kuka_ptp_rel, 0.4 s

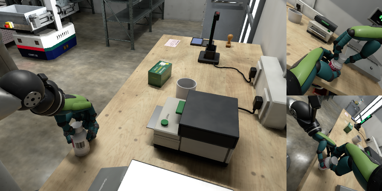R joints 89 19 -95 93 99 -49 -17, 488 94 106, 0 0 -100, 6 100 0, 21, tips 14 30 123, 24 65 126, 3 66 125, -12 60 121, -27 62 109. L joints -10 12 -13 128 10 -42 76, 487 95 60, 49 -79 -38, -85 -53 -1, 37, tips 16 -22 124, 21 -73 125, 3 -74 125, -13 -72 122, -28 -70 110. Camera 804 -209 502, -28 75 -59, 94 34 -1

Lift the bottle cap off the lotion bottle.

R: PTP_REL {A1 -6.40, A2 -6.22, A3 9.84, A4 -13.77, A5 11.41, A6 -20.68, A7 -37.23}
R: GRIP(5.9)
R: SET_thumb({thumb_x 1.8, thumb_y -0.5, thumb_z -0.1})
L: PTP_REL {A1 -0.05, A2 0.00, A3 0.01, A4 0.06, A5 -0.01, A6 0.01, A7 0.00}
L: GRIP(22.3)
